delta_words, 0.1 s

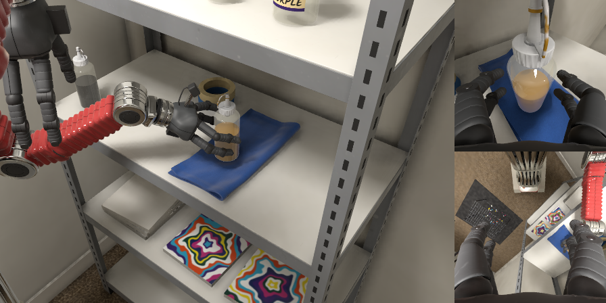R -246 347 495, 0 100 0, -14 0 99, 126, tips 18 -74 147, 18 74 147, -18 74 147, -18 -74 147. L -1 642 801, 86 47 19, 21 0 -98, 87, tips 19 52 146, 18 -51 146, -18 -52 146, -18 52 147. Camera 1669, 0 66 75, 100 0 0

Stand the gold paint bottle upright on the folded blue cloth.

R right 0 L left 9 up 2 near 2 tipaway 0 open 1t500500500i500500500m500500500r500500500
